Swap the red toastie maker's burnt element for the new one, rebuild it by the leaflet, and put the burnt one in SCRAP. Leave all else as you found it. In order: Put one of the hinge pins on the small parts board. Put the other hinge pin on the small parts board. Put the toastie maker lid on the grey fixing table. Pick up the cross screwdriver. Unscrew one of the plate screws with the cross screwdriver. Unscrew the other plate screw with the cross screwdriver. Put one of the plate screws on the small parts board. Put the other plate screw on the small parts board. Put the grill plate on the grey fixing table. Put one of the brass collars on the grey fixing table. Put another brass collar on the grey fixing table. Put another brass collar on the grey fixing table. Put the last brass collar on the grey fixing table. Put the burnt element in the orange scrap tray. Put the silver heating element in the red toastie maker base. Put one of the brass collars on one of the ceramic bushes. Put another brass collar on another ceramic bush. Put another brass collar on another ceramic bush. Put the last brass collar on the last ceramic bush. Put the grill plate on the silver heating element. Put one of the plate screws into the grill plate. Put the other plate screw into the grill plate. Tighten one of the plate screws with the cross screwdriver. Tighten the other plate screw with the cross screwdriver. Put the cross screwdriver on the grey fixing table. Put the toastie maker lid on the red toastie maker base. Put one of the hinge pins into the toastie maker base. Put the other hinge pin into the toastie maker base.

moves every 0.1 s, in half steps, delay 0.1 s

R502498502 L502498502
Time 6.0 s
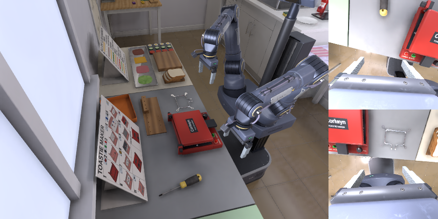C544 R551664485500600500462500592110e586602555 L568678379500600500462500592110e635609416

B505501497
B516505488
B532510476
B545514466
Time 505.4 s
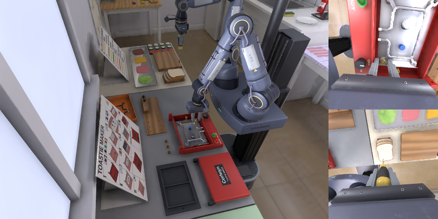C544 R517648555500600500479500598029e593578569 L537711446500600500402500478023e571582457

hold
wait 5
L502492500
L502482500
L502466498
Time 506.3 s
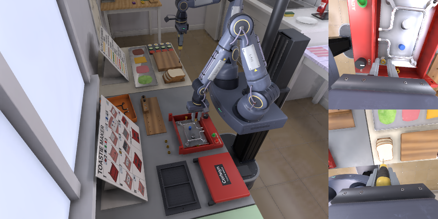C544 R517648555500600500479500598029e593578569 L537709447500600500402500478022e572581457

L503454496
L495444491
L486444486500502500500
L469456474
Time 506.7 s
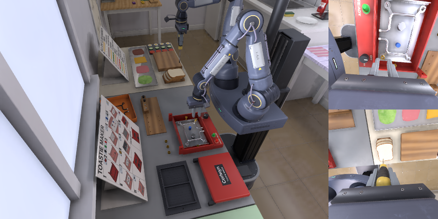C544 R517648555500600500479500598029e593578569 L535699445500600500402500478022e581577456

L457472464
L448488456
L446496454
L448500456
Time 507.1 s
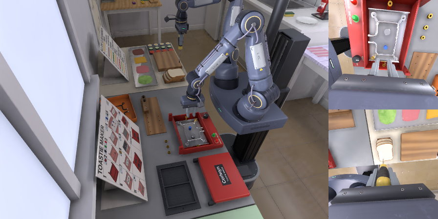C544 R517648555500600500479500598029e593578569 L525695437500600500402500479022e576578452

L448498456
L450498455
L450498453
L448498452
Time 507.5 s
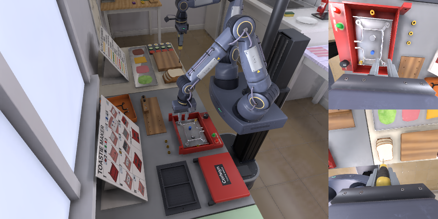C544 R517648555500600500479500598029e593578569 L514695428501600500402501479022e567582448

L446498454
L446500454
L446502456
L449514459
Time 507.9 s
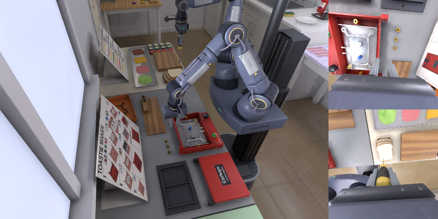C544 R517648555500600500479500598029e593578569 L503695419501600500402501479022e558587444

L455528463
L469546474
L484558486
L495560493
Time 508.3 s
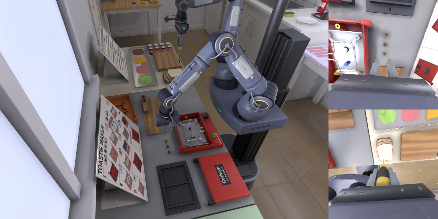C544 R517648555500600500479500598029e593578569 L495704413501600500402501479022e549595440

L498550498
L500536500
L502524500
hold
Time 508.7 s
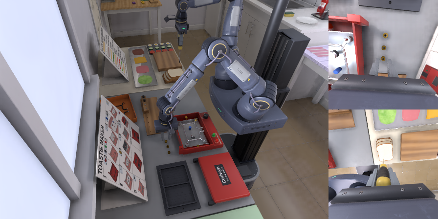C544 R517648555500600500479500598029e593578569 L495712413500600500402500479022e545599440

L502502498
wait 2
L502502500
L502504500
L502508500
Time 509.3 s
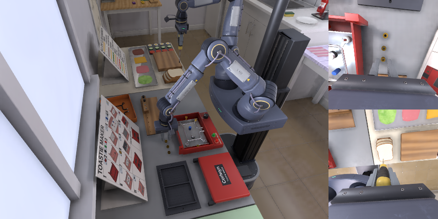C544 R517648555500600500479500598029e593578569 L495713413500600500402500479022e545600439

L502512498
L502514498500498500500
L502514498
L500510498
